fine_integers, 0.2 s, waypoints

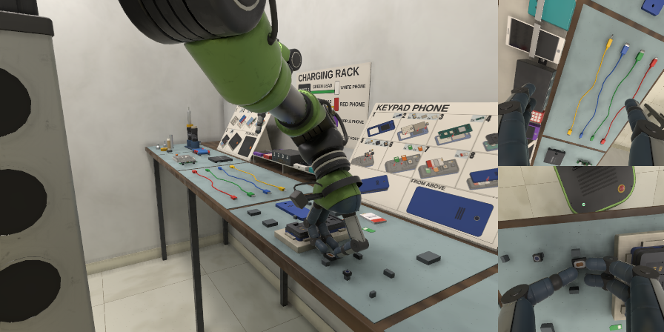R 305 -213 10, 0 0 -100, 26 96 0, 8, tips 0 -13 129, 12 14 131, -12 11 130. L 638 238 187, 0 0 -100, -100 0 0, 126, tips 0 75 145, 12 -74 147, -12 -74 147. Base. Camera -132 -477 280, 66 72 -21, 74 -68 -2
30491,-21313,1040,4191,31103,17,828,0,-1288,12935,1151,1431,13109,-1151,1070,12960,63759,23822,18655,22198,-22203,-28,12610,0,7519,14542,1152,-7410,14652,-1151,-7410,14652,0,0,0

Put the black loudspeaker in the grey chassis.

30665,-21128,2395,4187,31095,22,0,0,-1044,12735,1151,1086,12934,-1152,1056,12966,63746,23820,18662,22196,-22203,-26,12610,0,7519,14542,1152,-7410,14652,-1151,-7410,14652,-19,11,1
